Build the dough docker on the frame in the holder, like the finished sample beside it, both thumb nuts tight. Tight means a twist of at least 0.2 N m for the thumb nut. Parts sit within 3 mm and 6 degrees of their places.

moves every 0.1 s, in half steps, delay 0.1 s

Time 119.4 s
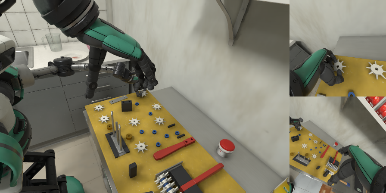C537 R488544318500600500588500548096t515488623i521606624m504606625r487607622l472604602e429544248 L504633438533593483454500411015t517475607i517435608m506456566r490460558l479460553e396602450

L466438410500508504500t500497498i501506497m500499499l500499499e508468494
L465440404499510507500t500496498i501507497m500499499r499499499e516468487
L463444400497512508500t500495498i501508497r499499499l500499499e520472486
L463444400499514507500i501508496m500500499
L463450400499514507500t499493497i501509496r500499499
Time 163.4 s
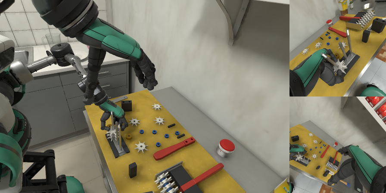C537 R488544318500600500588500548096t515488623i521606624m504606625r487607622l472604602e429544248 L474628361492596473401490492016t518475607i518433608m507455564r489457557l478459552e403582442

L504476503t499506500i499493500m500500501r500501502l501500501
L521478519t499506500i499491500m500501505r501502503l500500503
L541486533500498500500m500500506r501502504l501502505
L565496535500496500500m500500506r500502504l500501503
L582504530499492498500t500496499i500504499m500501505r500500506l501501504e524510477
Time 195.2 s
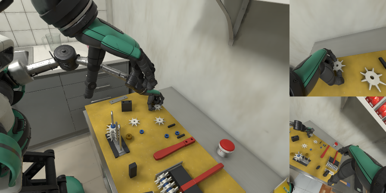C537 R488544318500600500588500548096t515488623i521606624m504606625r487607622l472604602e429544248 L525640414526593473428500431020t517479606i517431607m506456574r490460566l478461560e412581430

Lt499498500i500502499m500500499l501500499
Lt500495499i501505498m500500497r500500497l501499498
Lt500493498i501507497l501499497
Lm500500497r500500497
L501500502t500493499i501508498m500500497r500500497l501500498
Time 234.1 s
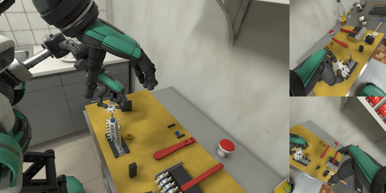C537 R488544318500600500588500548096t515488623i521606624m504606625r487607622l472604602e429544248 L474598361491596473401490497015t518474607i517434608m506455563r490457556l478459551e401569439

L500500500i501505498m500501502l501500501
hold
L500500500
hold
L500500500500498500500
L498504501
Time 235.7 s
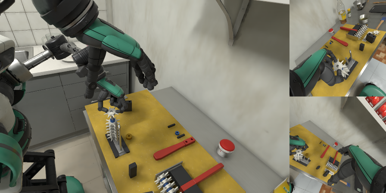C537 R488544318500600500588500548096t515488623i521606624m504606625r487607622l472604602e429544248 L474604361491596473401490497015t518474607i517434608m506456564r490457557l479459552e401572440

L497512499
L498512501
L500508500
hold
hold
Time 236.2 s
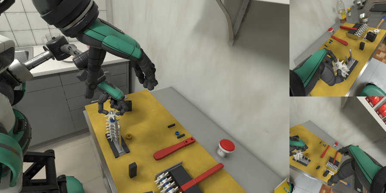C537 R488544318500600500588500548096t515488623i521606624m504606625r487607622l472604602e429544248 L474607361491596473401490497015t518474607i517434608m506456564r490457557l479459552e401573440

L498512501500494500500
L499526503500490500500
L499524503500490500500
L500514500
L500506500
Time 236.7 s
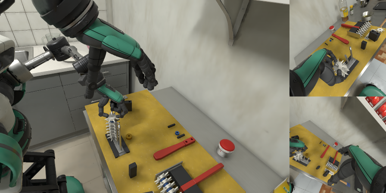C537 R488544318500600500588500548096t515488623i521606624m504606625r487607622l472604602e429544248 L474610362492596473401490492015t518474607i517434608m506456564r490457557l479459552e402574441

hold
hold
hold
Rr500499500
Ri501500500m501500500r500480501l501492504
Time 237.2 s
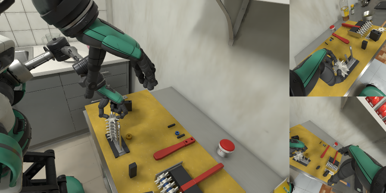C537 R488544318500600500588500548096t515488623i521606624m504606625r487607622l472604602e429544248 L474611362493596473401490491015t518474607i517434608m506456564r490457557l479459552e402574441

Ri502500500m502500500r501448487l503463506
Ri502500500r502439457l507439486
Rr502461448l506449460
Rr502488463l504476457
Rr501499489l500496474
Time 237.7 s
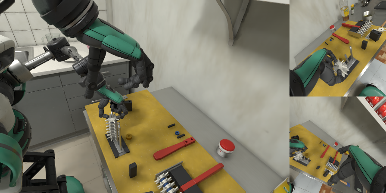C537 R488544318500600500588500548096t515488623i523605624m506606625r489541582l478542588e429544248 L474611362493596473401490491015t518474607i517434608m506456564r490457557l479459552e402574441

Rr500500498l500501490
R500502500t500502501i500494501m500497500r500500497l500501495 Lt499499499i500504498m500500501r500501501
R504516491500502500500t500508501i500489501m500492500 L500500500500498500500t500499500i500502500m500500501r500501500
R512536483503508501500t500511501i500486500m500488500 Lt500501500i500499500m500500499r500500499
R518564473508528503500t500513501i501488500m500488500 L498500501500500500500i500498500m500500499r500499499
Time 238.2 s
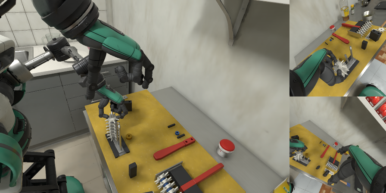C537 R489546318500600500588500548095t515491624i523599625m506602625r490540567l478539560e429545247 L474611362493596473401490490015t518474607i517434608m506456565r490458558l479459552e402574440

R522586469514550506500t500512500i501488500m500488500 L499498498t500502500i500498500
R520592468519564506500t500512500i500487500m500488500 L499486498t500503500i500497500e496488500
R518588469521570503500t500511500i500488500m500488500 L497476504t499506500i499493500m500500502r500501501l500500501
R512582471522572500500t500511500i500490500m500488500 L489474528t498506500i499492499m500501505r500502503l500500503
R510578475521572498500t500510500i500495500m500489500 L480480555502498499500m500500506r500501503l500500503
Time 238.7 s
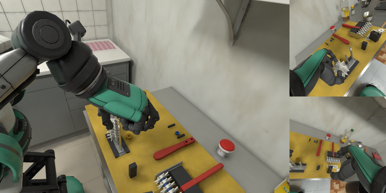C537 R494567310499599514600500505054t515511625i524577625m506582625r490540566l478539559e428557237 L474609362493596473401490490021t517479607i517429608m506456565r490457557l479459552e401572440

R505578479520572495500t500508500i500497500m501495500 L466482580504494498500m500500506r500503504l501502505
R504578480519574493500t500503500m501497500 L455482592506490499500m500500505r500502504l501502503e433496549
R504578478518574491500t500499500m500499500 L445482599511486499500l500501503e419494552
R505580475516574487500t500506499i499496500m500495499r500500499l500500499 L439484602513484500500m500500502r500500502e418498546
R504584476514574484500t500502500i500499500m500499500l501500500 L436484599513482500500e417502540
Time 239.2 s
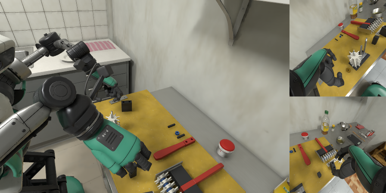C537 R497587305519594528582500443037t515520625i524571625m507572625r490540566l478539559e425562233 L465604382496597477402492483028t516483607i516423607m506456573r490461563l479461558e386572452

R504586480513572482500i500501500 L436484599515480499500r500499501e413498532
R506588481512566483500l500500501 L436488599516478501500r500499501
R510584484508560485500 L437488601516480501500r500499501l500501501
R509570487505544488500 L434490600516480501500r500500501
R506550490503528492500 L434490600514482502500
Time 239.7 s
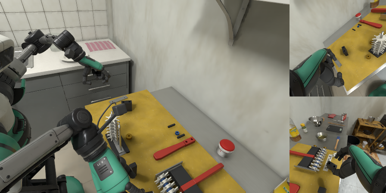C537 R499610299548586517534500406034t515522625i524571625m507571625r490540566l479539560e431553241 L448601409501599489406497465028t516483607i516423607m506456574r490460565l479461559e363574461

R502528495502516495500r500500501 L435492593513484503500
R501514497501508497500 L440494582511488504500
L455500561508492503500
L470504542505494502500
L483506524
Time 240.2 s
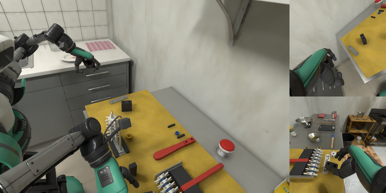C537 R500617297554584511520500402034t515522625i524571625m507571625r490540566l478539560e436552245 L433599431501600499412500453028t516483607i516423607m506456574r490460566l478461560e343581463

L491504513
L496502506
hold
hold
R516520505
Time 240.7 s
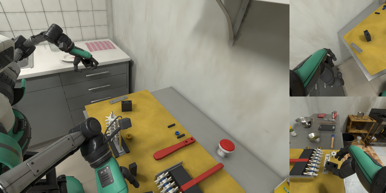C537 R501617297553584511520500402034t515522625i524571625m507571625r490540566l478539560e436552245 L430600435500600500412500452028t516483607i516423607m506456574r490460566l478461560e339583463

R530538507500502500500
R525548505
R511544504500500500500t500504500i500497500m500497500
R498530501t500506500i500495500m500495500
R496512500i500495500m500495500
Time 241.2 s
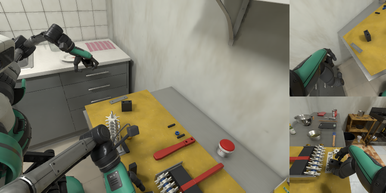C537 R505626299553584510519500402033t515523625i524571625m507570625r490540566l478539560e443553249 L431601435500600500412500452028t516483607i516423607m506456574r490460566l478461560e339583463

Rt500505500i500495500m500495500
Rt500505500i500495500m500495500
Rt500505500i500495500m500495500 L500500500
Rt500501500i500499500m500499500
Rt500509497i499496499m499496498r500501498l501500499
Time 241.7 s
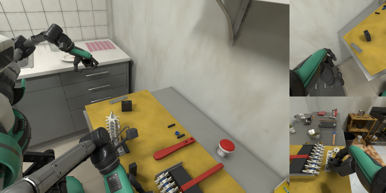C537 R505628299553584511519500402019t515529625i524563626m507563626r490540566l478539560e444553249 L430600435500600500412500452028t516483607i516423607m506456574r490460566l478461560e339583463

R502500499t501518494i499493497m499493496r500500497l501500497
Rt502523492i498490496m499490495r500500497
Rt502521493r500500497l501500497
R500498500t502521493i499489497m500489496r500500497
R500496500r500500497l500500498
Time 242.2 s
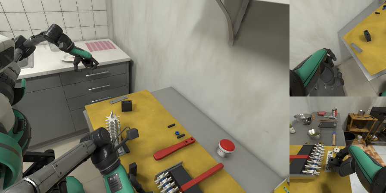C537 R505628299553584511519500402017t515531624i523563625m506563625r490540562l479539556e444553249 L430600435500600500412500452028t516483607i516423607m506456574r490460566l478461560e339583463

R500490500m500490496r500500497l500500498
R497480499
R498456501500496500500r500501497l500501498
R497432504500486500500
R495412507500468500500
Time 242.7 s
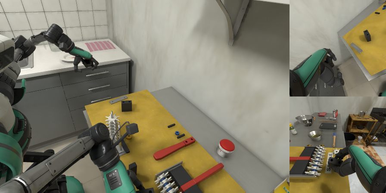C537 R505621299553584512522500402017t515531624i524563625m507563625r491540558l479540553e441553248 L431601435500600500412500452028t516483607i516423607m506456574r490460566l478461560e339583463

R490402512500450500500r499501499l500501498
R486404521500438500500
R485412528499432498500
R483424538499428498500r500501499l500501499
R481434547500426500500
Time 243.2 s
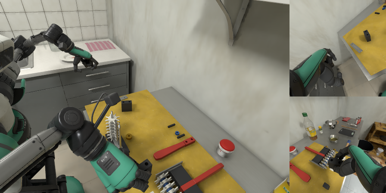C537 R501598305541584536566500425017t515531624i524562625m507563625r490541557l478541551e424560234 L430600435500600500412500452028t516483607i516423607m506456574r490460566l478461560e339583463

R478446554500426500500
R476454559500426500500
R474466564500428500500
R474476569502428499500
R475486566502436499500
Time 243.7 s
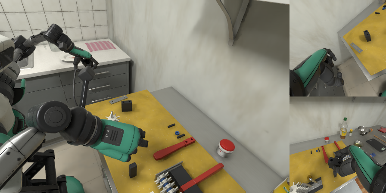C537 R494586321509584553598500482017t515531624i524562625m507563625r490542556l478542551e424572228 L430600435500600500412500452028t516483607i516423607m506456574r490460566l478461560e339583463

R476492564500444500500
R475498562500450500500e556522521
R474504569500450500500e519468520 Le498492501
R474506573502450499500e505434522
R476508564502462499500t503522493r500501500e507444523
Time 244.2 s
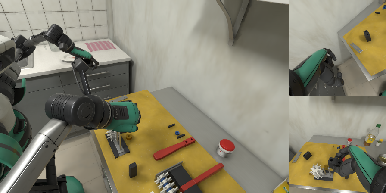C537 R486585339483584551595500532017t515531624i524562625m507563625r490542556l478542551e438577232 L431600435500600500412500452028t516483607i516423607m506456574r490460566l478461560e339582463

R480508546502476499500
R488510526501486502500
R496506513
R498502505502498499500
hold
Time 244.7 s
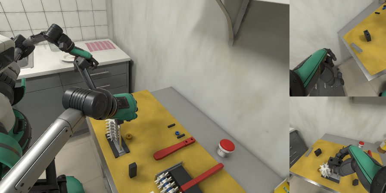C537 R482587347474584547588500548017t515531625i524563625m507563625r490543556l478542551e439568237 L431600435500600500412500452028t516483607i516423607m506456574r490460566l478461560e339582463

hold
hold
hold
R499502498
hold
R497506499
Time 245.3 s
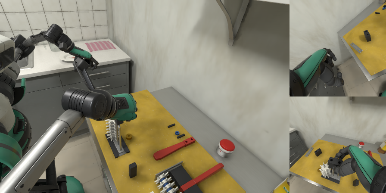C537 R482588347474584548588499548017t515531625i524563625m507563625r490543556l478542551e439569236 L430600435500600500412500452028t516483607i516423607m506456574r490460566l478461560e338582463

R497510499
R500512500
R500512500
R500510500
R500508500
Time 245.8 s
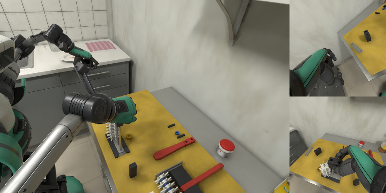C537 R482590347474584548588500548017t515531625i524563625m507563625r490543556l478542551e440570236 L430600435500600500412500452028t516483607i516423607m506456574r490460566l478461560e338582463

R500508500
R498510501
R500512500
R499512498
R499510498
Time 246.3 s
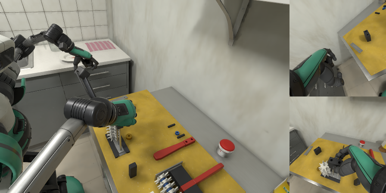C537 R482593347474584548588499548017t515531625i524563625m507563625r490543556l478542551e440572235 L430600435500600500412500452028t516483607i516423607m506456574r490460566l478461560e338582463

R500506500
hold
R500500500
hold
R498502501
R498514501
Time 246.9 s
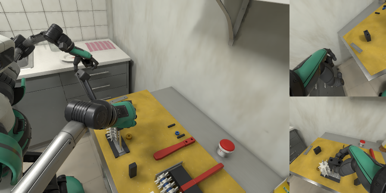C537 R482594347474584548588499548017t515531625i524563625m507563625r490543556l478542551e440573235 L430600435500600500412500452028t516483607i516423607m506456574r490460566l478461560e338582463

R497530499
R497554499
R497576499e505544493
R500594500e496526493
R501602502e494506496
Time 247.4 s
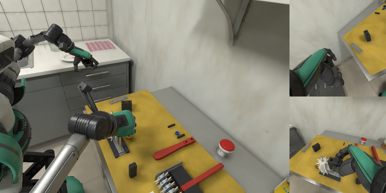C537 R482605347474584548588500548017t515531625i524563625m507563625r490543556l478542551e442581234 L431600435500600500412500452028t516483607i516423607m506456574r490460566l478461560e339582463

R498582501t504522492i498489496e495496498
R496550500e496492502
R496528502e501498502
R498518501e501500502
R498512501e501498502
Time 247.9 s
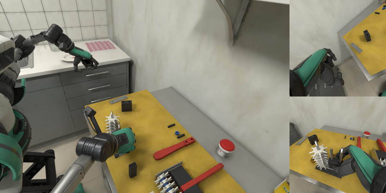C537 R482623347474584548588499548017t516531624i524563625m507563625r490543556l478542551e441581233 L430601435500600500412500452028t516483607i516423607m506456574r490460566l478461560e339582463

R498510501e501500502
Re501500502
hold
hold
Rt502512496i499494498m500494498
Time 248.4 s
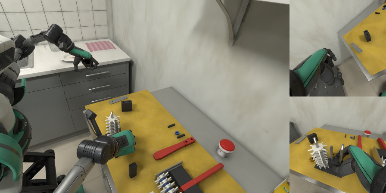C537 R482625347474584548588499548017t516531624i524563625m507563625r490543556l478542551e441581233 L430600435500600500412500452028t516483607i516423607m506456574r490460566l478461560e339582463

Rt500501500i500499500m500499500
Rt500499500i500501500m500501500
R498496501t500499500i500502500m500502500
R498486501t500499500i500502500m500502500
R502472499500502500500t501498500i500502500m500502500
R512460485497506499500t500492500i500507500m500507500r500499502l500499501
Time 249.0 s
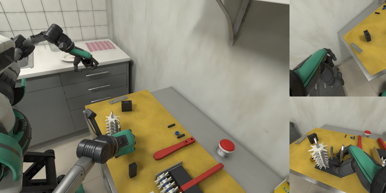C537 R482624347474584548588500548022t515529625i524565625m507565626r490543556l478542551e441581233 L430600435500600500412500452028t516483607i516423607m506456574r490460566l478461560e339582463

R526452467495514498500r500499504l501498505
R543444456489532496500l500498504e468446498
R549444455484546495500r500498506l501498504e477444507
R533464472489534496500r500499505l501498503e502494504
R513488491r500499505l501499503e525552496
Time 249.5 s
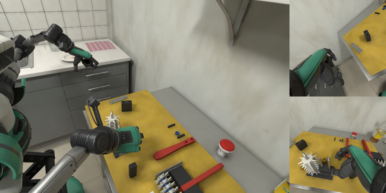C537 R490612339486588546596500528036t515521625i524572625m507572626r490541561l478540555e435571233 L430600435500600500412500452028t516483607i516423607m506456574r490460566l478461560e339582463

R504500498500502500500r500500502e533578495
Rr500500501l500500501e530570501
R500500500r500500501l500500501e522552504
Re518542504
Rl500501501
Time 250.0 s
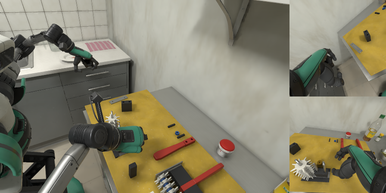C537 R492610337490589545597500522037t515521625i524572625m507572626r490540566l479538558e441586232 L431600435500600500412500452028t516483607i516423607m506456574r490460566l478461560e338582463

Re510518502
hold
hold
Re505508502
hold
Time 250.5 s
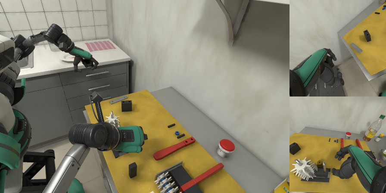C537 R492611338490589545597500523037t515521625i524572625m507572626r490540566l479539559e443590233 L430600435500600500412500452028t516483607i516423607m506456574r490460566l478461560e338582463

hold
hold
Re504502503
Re505504502
Re505504502
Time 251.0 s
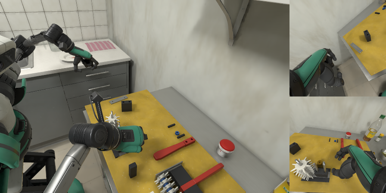C537 R492611338490589545597500523037t515521625i524572625m507572626r490540566l479539559e443591233 L430600435500600500412500452028t516483607i516423607m506456574r490460566l478461560e339582463

Re504502503
Re504502503
Re504502503
Re504502503
Re504502503
Re502502499
Re503502501
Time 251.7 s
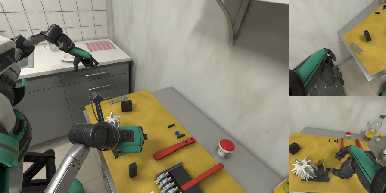C537 R492611338490589545597500523037t515521625i524572625m507572626r490540566l479539559e443592233 L430600435500600500412500452028t516483607i516423607m506456574r490460566l478461560e339582463

Re504502503
Re503500501
R514496497496512500500t500501500i500499500
R547490492484540499500
R575490494477562498500e591516573
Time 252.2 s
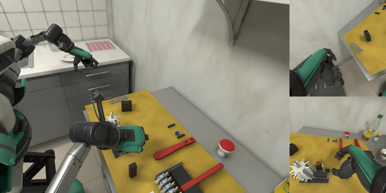C537 R494610337492590543599501516036t515521625i524572625m507572626r490540566l479539559e445593234 L430600435500600500412500452028t516483607i516423607m506456574r490460566l478461560e339582463

R585496504475570499500e592482590
R581504513474572502500e581440594
R575520520472572507500e541336598 Le503506501
R577526524473574509500e529328620
R594532522471586513500e531350655
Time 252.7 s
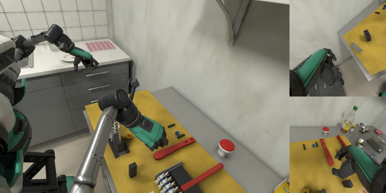C537 R512612340506597524593503464035t515522625i524571625m507572626r490540566l479539559e464585254 L431601435500600500412500452028t516483607i516423607m506456574r490460566l478461560e339582463

R604538519471592513500
R585540531477574512500
R560548535487552513500
R542540526493534508500
R523530515496520504500
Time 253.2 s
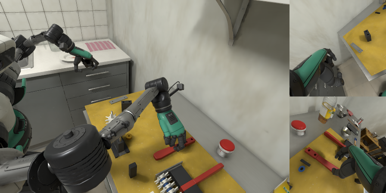C537 R534623346502600501553500415035t515522625i524571625m507572626r490540566l479539559e473568293 L431601435500600500412500452028t516483607i516423607m506456574r490460566l478461560e339582463

R511520508499510503500
R504510504500504500500
R503504501500502500500
R501502502
hold
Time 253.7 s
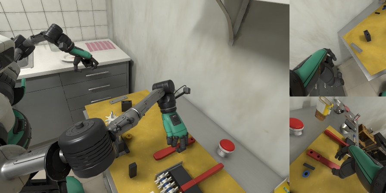C537 R536627348500600500546500411035t515522625i524571625m507572626r490540566l479539559e474572302 L430600435500600500412500452028t516483607i516423607m506456574r490460566l478461560e339582463

hold
R497516499
R496534500
R497540499
R500534500t500503500i500497500m499496500
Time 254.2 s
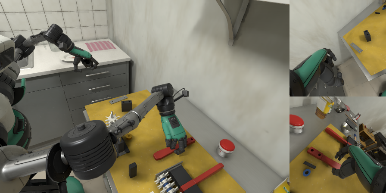C537 R535631348500600500546500411035t515522625i524571625m507572626r490540566l479539559e474574302 L430600435500600500412500452028t516483607i516423607m506456574r490460566l478461560e339582463

R500520500t500506500i500495500m499494500
R497510499i500495500m500494500
Rt500505500i500495500m500494500
R500500500t500505500i500495500m500494500
Rt499500500i500494500m500499500
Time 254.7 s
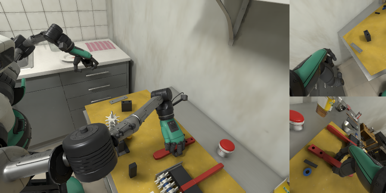C537 R535635348500600500546500411023t515527625i524565626m506566626r490540566l479539559e475576301 L430600435500600500412500452028t516483607i516423607m506456574r490460566l478461560e339582463

Rt500508498i499497499m500496498r500500499
R500500500t502520493i498493497m500491495r500500497l500500498
Rt503531488i498488495m499486494
Rt503532487i498486495m499485493r500500497l501500497
Ri498485495m499484493r500500497
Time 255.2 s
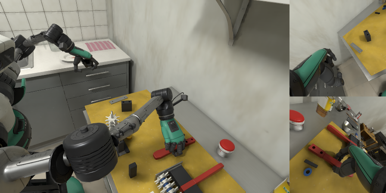C537 R536635348500600500546500411020t515529624i524564625m506564625r490540564l479539558e475576302 L430600435500600500412500452028t516483607i516423607m506456574r490460566l478461560e339582463

Rt503530488r500500497l501501498
Rr500500497l500500498
R500490500r500500497l500500498
R497480499500498500500
R486458494500490500500r500501498l500501498
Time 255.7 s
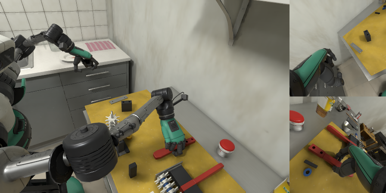C537 R536634348500600500546500411020t515529624i524564625m506564625r491540559l479540554e475576302 L431600435500600500412500452028t516483607i516423607m506456574r490460566l478461560e339582463

R472436485500478500500
R454424476500458500500
R439424472500438500500r499501498l500501499
R434430471500426500500
R435438472500422500500
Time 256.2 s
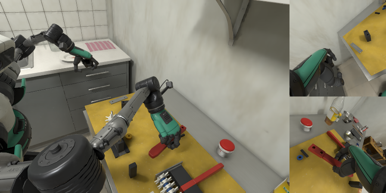C537 R525617343500600500575500434020t515529624i524564625m506564625r490542557l478541552e471567285 L430600435500600500412500452028t516483607i516423607m506456574r490460566l478461560e339582463

R436442474501420502500r500502499l500501499e461502392
R436442474499418503500e457512396
R433444473498418501500
R430446472500420500500
R429450471501426502500
